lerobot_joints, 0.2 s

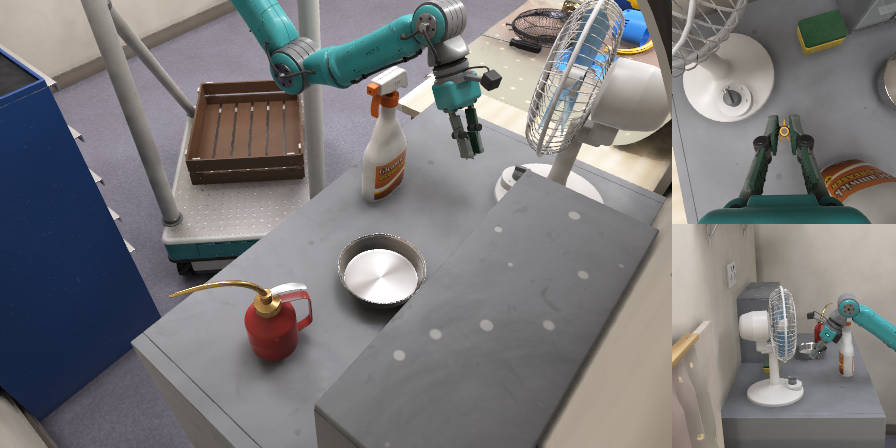R joints -48 38 89 -10 -95 14, 845 545 940, 47 28 -84, 51 -86 0, 14. Camera 1571 243 1541, -68 4 -73, 7 100 -1
{"j1.pos": -47.9, "j2.pos": 37.8, "j3.pos": 89.1, "j4.pos": -9.5, "j5.pos": -94.6, "j6.pos": 14.0, "grip.pos": 14}

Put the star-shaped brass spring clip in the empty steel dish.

{"j1.pos": -46.3, "j2.pos": 43.8, "j3.pos": 84.7, "j4.pos": -11.1, "j5.pos": -98.3, "j6.pos": 16.3, "grip.pos": 11}
